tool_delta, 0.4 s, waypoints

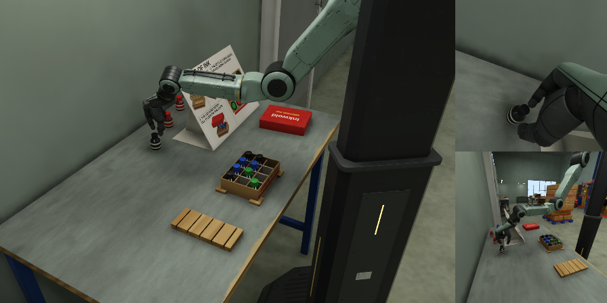R -271 743 1258, 1 100 0, -62 1 79, 20, tips 20 29 149, 20 84 150, 8 52 89, -13 48 80. Base. Camera 842, -1 56 83, 100 1 0

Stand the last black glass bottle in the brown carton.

R500526507499501499499t500500500i500500500m500500500r500500500 B500500500
